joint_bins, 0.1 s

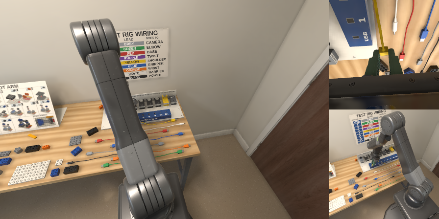R joints -15 47 85 26 48 86, 548 146 107, -4 32 -95, -100 -4 3, 16. Torso joints 530. Base. Head -12 44. Camera -88 -16 755, 70 -15 -70, -21 -98 0

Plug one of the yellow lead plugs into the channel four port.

124 128 130 94 131 156 0 128 128 128 128 128 128
